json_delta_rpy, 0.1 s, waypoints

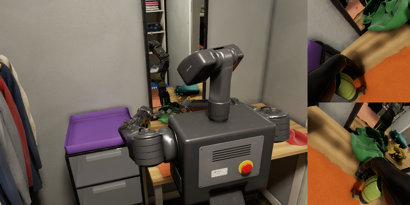R 706 -93 816, -2 0 -100, 100 0 -2, 32, tips 15 23 124, 21 70 125, 4 71 125, -13 68 122, -28 71 109. L 709 119 816, -2 0 -100, -100 0 2, 29, tips 14 -25 124, 21 -68 125, 4 -70 125, -12 -68 122, -28 -70 109. Base. Camera -564 313 1580, 90 -18 -40, -22 -97 -6

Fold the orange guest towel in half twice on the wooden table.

{"right": {"position": {"x": -1.2, "y": -0.7, "z": -3.4}, "rotation": {"roll": 0.1, "pitch": 0.0, "yaw": -0.2}, "grip": 0.28, "thumb": {"thumb_x": 0.4, "thumb_y": 2.0, "thumb_z": -0.1}, "index": {"index_x": 0.0, "index_y": -1.1, "index_z": 0.0}, "middle": {"middle_x": 0.0, "middle_y": -2.3, "middle_z": 0.0}, "ring": {"ring_x": 0.0, "ring_y": -2.2, "ring_z": 0.0}, "little": {"little_x": 0.0, "little_y": -2.8, "little_z": 0.0}}, "left": {"position": {"x": -1.0, "y": 1.4, "z": -2.3}, "rotation": {"roll": 0.0, "pitch": 0.0, "yaw": -0.1}, "grip": 0.28, "thumb": {"thumb_x": 0.6, "thumb_y": 0.0, "thumb_z": 0.2}, "index": {"index_x": 0.0, "index_y": 1.1, "index_z": 0.0}, "middle": {"middle_x": 0.0, "middle_y": 1.5, "middle_z": 0.0}, "ring": {"ring_x": 0.0, "ring_y": 1.1, "ring_z": 0.0}, "little": {"little_x": 0.0, "little_y": 1.2, "little_z": 0.0}}, "base": {"forward": -0.3, "left": -0.1, "turn_left": 0.0}}
